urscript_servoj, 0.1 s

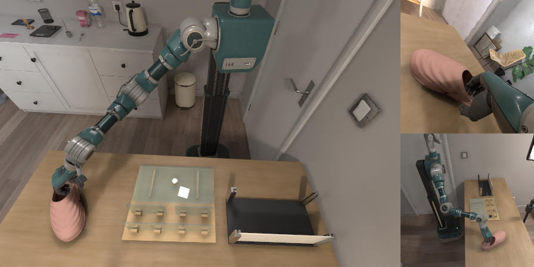R joints 4 47 18 66 15 -62 48, 417 -685 53, 0 0 -100, 33 -94 0, 31, tips 15 24 124, 21 70 125, 4 70 125, -12 70 122, -28 72 109. Torso joints 797. Base. Camera 784 -260 802, -62 13 -77, 14 99 5
servoj([0.0727, 0.8188, 0.3107, 1.1433, 0.2656, -1.0823, 0.8367])
rq_move(172)
set_thumb([0.015, 0.024, 0.124])
set_index([0.021, 0.070, 0.125])
set_middle([0.004, 0.070, 0.125])
set_ring([-0.012, 0.070, 0.122])
set_little([-0.028, 0.072, 0.109])
set_torso([0.797])
set_base([0.000, 0.000, 0.0000])

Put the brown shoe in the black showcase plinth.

servoj([0.0701, 0.8182, 0.3116, 1.1460, 0.2646, -1.0828, 0.8383])
rq_move(179)
set_thumb([0.015, 0.026, 0.124])
set_index([0.021, 0.068, 0.125])
set_middle([0.004, 0.068, 0.125])
set_ring([-0.012, 0.067, 0.122])
set_little([-0.028, 0.069, 0.109])
set_base([0.000, 0.000, -0.0001])
